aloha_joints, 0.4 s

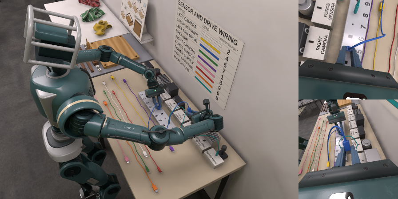R joints 72 35 -74 37 136 -87 -96, 593 -229 188, -3 86 -51, 100 2 -2, 16. L joints 71 21 -92 68 102 -53 -54, 531 8 56, -1 -53 -85, -100 1 0, 16. Torso joints 440. Base. Camera -12 -936 1167, 33 64 -70, 89 -46 0
[1.231, 0.371, -1.610, 1.188, 1.788, -0.921, -0.937, 0.15, 1.261, 0.614, -1.288, 0.645, 2.382, -1.520, -1.684, 0.15, 0.440, 0.000, 0.000, 0.000]

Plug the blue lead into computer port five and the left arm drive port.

[1.231, 0.369, -1.609, 1.186, 1.788, -0.922, -0.937, 0.24, 1.261, 0.614, -1.288, 0.644, 2.382, -1.520, -1.684, 0.00, 0.440, 0.000, 0.000, 0.000]
